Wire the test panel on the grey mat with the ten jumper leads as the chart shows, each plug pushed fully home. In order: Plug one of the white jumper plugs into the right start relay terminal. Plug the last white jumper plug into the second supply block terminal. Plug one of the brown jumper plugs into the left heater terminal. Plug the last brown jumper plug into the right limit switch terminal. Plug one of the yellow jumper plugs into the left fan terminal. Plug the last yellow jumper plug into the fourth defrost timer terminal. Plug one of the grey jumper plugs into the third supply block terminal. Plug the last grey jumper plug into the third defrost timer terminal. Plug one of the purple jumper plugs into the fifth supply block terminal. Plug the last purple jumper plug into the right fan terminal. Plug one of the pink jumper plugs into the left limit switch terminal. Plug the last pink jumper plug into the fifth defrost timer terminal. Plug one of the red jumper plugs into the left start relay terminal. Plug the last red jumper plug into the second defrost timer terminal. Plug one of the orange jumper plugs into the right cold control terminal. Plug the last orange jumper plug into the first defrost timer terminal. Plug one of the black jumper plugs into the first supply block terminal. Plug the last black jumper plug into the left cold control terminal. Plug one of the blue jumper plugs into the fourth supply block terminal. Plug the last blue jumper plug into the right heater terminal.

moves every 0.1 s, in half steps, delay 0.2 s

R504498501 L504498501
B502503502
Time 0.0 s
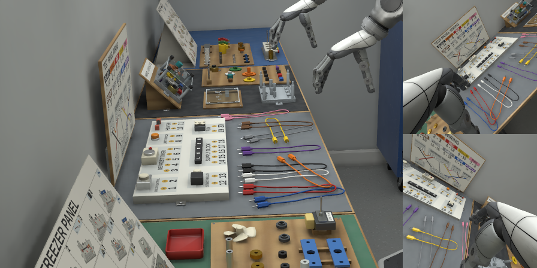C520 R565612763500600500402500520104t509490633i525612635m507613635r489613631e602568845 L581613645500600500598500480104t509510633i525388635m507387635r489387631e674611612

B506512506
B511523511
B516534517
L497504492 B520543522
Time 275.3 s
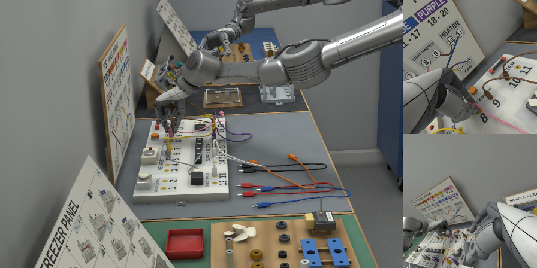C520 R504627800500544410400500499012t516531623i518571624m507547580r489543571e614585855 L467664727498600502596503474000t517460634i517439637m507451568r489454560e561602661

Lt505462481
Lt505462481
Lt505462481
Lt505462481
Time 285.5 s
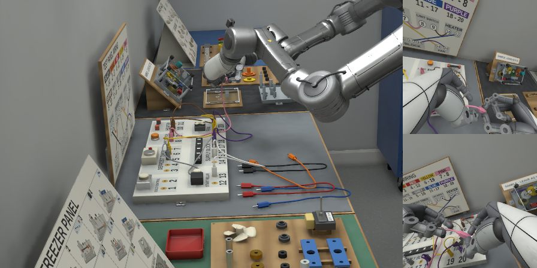C520 R512642773474559424405500532000t518542623i519563624m507548568r489546561e625610850 L508634760526556579591458500011t515469634i516430636m507453580r489456571e570620650

L511518528
L508516518
L507510509
L505504504
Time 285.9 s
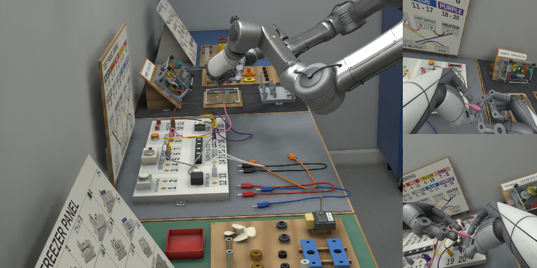C520 R512642773474559424405500532000t518542622i519563624m507548568r489546560e625610850 L510637767522565573592460508011t515469634i516430636m507453580r489456571e569617658

hold
hold
hold
hold
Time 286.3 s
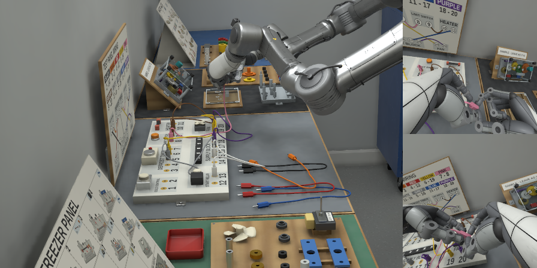C520 R512642773474559424405500532000t518542622i519563624m507548568r489546560e625610850 L511638768522565573592461508011t515469634i516430636m507453580r489456571e570618659

hold
hold
hold
hold
Lm500501500
hold
hold
Lm500500501
hold
hold
hold
Lm500499500
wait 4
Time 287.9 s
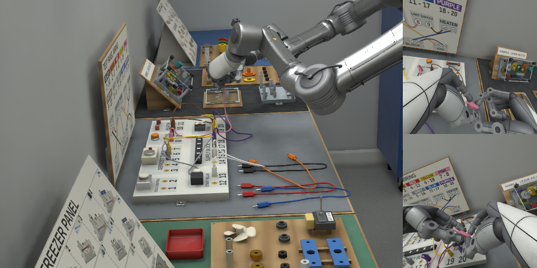C520 R512642773474559424405500532000t518542622i519563624m507548568r489546560e625610850 L511638768522565573592461508011t515469634i516430636m507453580r489456571e570618659

hold
hold
hold
hold
hold
Lm499500501
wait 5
Lm501501500
hold
hold
hold
Li500501500
Lt500497500i500504500m500499500
Lt500496500i500505500
Rt502511495i501492497m500501499 Lt501496500i501506500
Lt501496500i501506500
Li501506500
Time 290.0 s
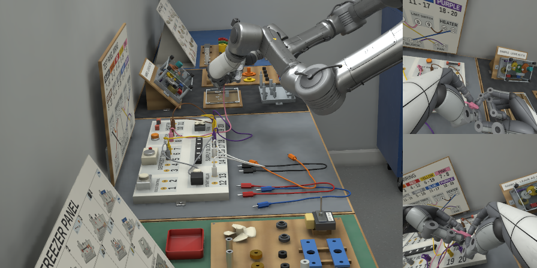C520 R512642773474559424405500532000t518542622i519563624m507548568r489546560e625610850 L511638768522565573592461508007t516466634i517434636m507453580r489456571e570618659

Lt501497501i500501500
Lt501491497i502512496m500500499r500500499
Lt503476491i505526489m500500497r500500497
Lt504464483i507537480m500500496
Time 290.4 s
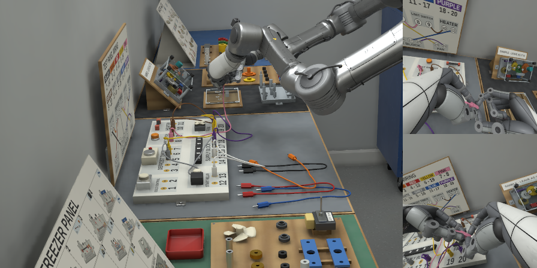C520 R512642773474559424405500532000t518542622i519563624m507549567r489546560e625610850 L510638768522565573592461508003t516464635i517438636m507453580r489456571e570618659

Lt505463482i508538479r500500497
Lt505464482i508537479m500500497r500500497
Lt505464482m500500497r500500497
Lt505464482m500500497r500500497
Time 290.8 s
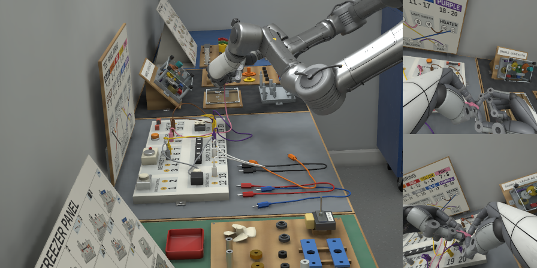C520 R512642773474559424405500532000t518542622i519563624m507549567r489546560e625610850 L510638768521565573592461508000t517462634i517440636m507453576r489456568e570618659

Lt504464483m500500497r500499497
Lt504464483m500500497r500499497
Lt505464482m500500497r500499497
Rt502512495i501491496 Lt505464482m500500497r500499498
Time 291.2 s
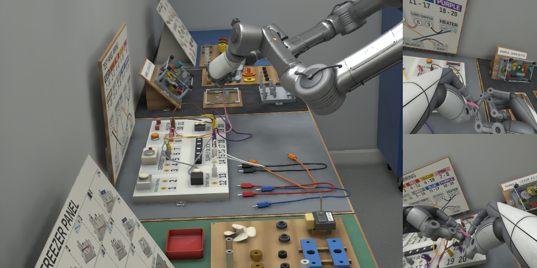C520 R512642773474559424405500532000t518542622i519563624m507549567r489546560e625610850 L510638768521565573592461508000t517461634i517440636m507452573r489456564e570618659

Rt501506498i500496499 Lt505464482m500499497
Rt500499500i501500500 Lt504464482r500498499
Ri500501500 Lt504464482
Ri500501500 Lt504464482
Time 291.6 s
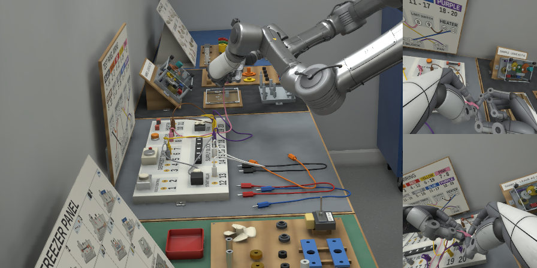C520 R512642773474559424405500532000t518542622i519563624m507549567r489546560e625610850 L510638768521565573592461508000t517461634i517440636m507452569r489455561e570618659

Rt500499500i500501500 Lt504464482
Rt500498500i500502500 Lt504464483
Rt499493500i499506500m500499502r500499502 Lt504464483
Rt498489500i499508500m500498507r500498505 Lt504464482
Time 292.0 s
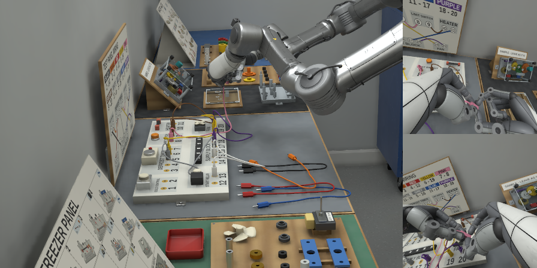C520 R512642773474559424405500532000t518540622i519565624m507549567r489546560e625610850 L511638768522565573592461508000t517461634i517440636m507451568r489453560e570618659

Rt499492500i499505500m500498508r500499506 Lt505464482
Ri500501500m500499508r500499506 Lt505464482
Ri500499500m500500505r500499505 Lt505464482
Rt500501500m500500504r500499504 Lt505464482
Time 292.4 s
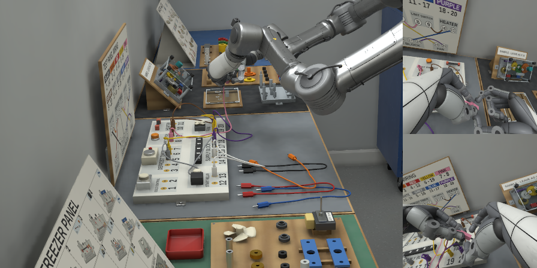C520 R512642773474559424405500532013t516531622i518572624m507547574r489545565e625610850 L511638768522565573592461508000t517461634i517440636m507451568r489453560e570618659

R503494503 L501496496t505464482
R506492513 L500494494t505464482
R513484528 L498486489497502501500t505464482
R520476544 L494478483493502502500t505464482
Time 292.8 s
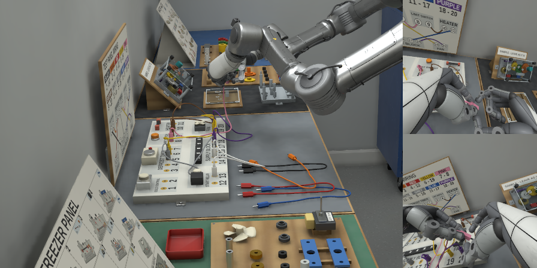C520 R512642773474559424405500532012t516531622i518571624m507547580r489544571e625610850 L510638768522565573592461508000t517461634i517440636m507451568r489453560e570618659

R525474531504494500500 L484474470489506502500t505464482
R527480502510488497500 L472476455482508502500t505464482
R526488467515478495500 L458480441477510504500t505464482
R524494443521466495500 L452486435474514505500t505464482
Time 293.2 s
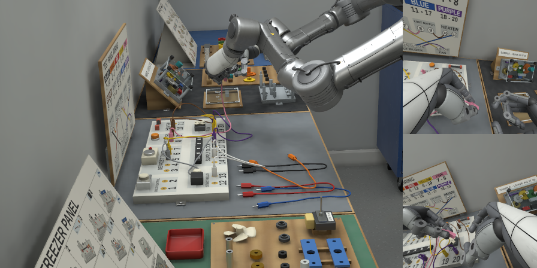C520 R516638780476560424405499530012t516531622i518571624m507547580r489544571e629601855 L508635765523568569592462508000t517461634i517440636m507451568r489453560e567614657

R523498429527460496500 L448492429474516507500t505464482e472442483
R525502424531458497500e421426487 L449498431472516511500t505464482e478448485
R526504420532456500500 L449502431473516513500t505464482e483456489
R524504421532456501500 L451506432475516514500t505464482
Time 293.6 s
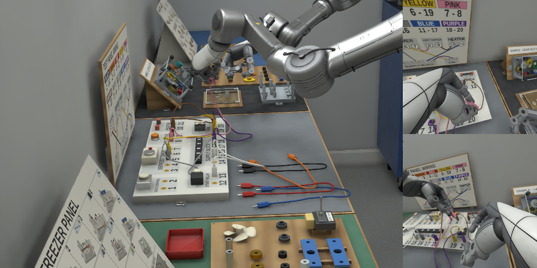C520 R521638770493572430400499509012t516531622i518571624m507547580r489544571e620587856 L498633750526581553594466505000t517461634i517440636m507451568r489453560e561603653

R523504417530456505500 L452510435475518514500t505464482
R523508417529456507500 L450516434475518516500t505464482
R523510417529456509500 L452522436476518519500t505464482
R523512417530456511500 L453526437478518519500t505464482
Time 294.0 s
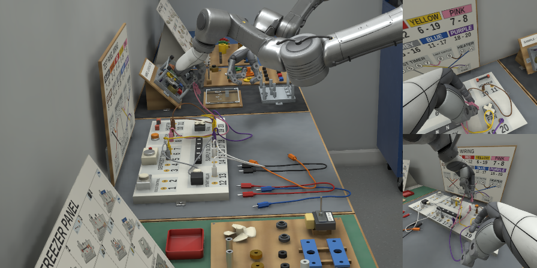C520 R527640754512586450403499476012t516531622i518571624m507547580r489544571e604578851 L487635735523591533597476498000t517461634i517440636m507451568r489453560e558595649

R523514417528456515500 L457534439479520520500t505464482
R523514417526456516500 L460540442479522522500t505464482
R525518418523458518500e433502436 L468544449481520521500t505464482
R524522421523458519500 L476544461487516518500t505464482
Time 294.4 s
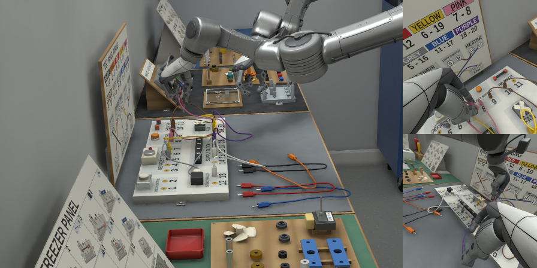C520 R532644737516595475416499445012t516531622i518571624m507547580r489544571e589578840 L475642721514598514598488487000t517461634i517440636m507451568r489453560e558594647

R523524429518460520500 L483544472490512515500t505464482e505516498
R520526441514466518500 L490540481494508510500t505464482
R516526459510476512500 L496536488t505464482
R509524476505488508500 L500530496t505464482
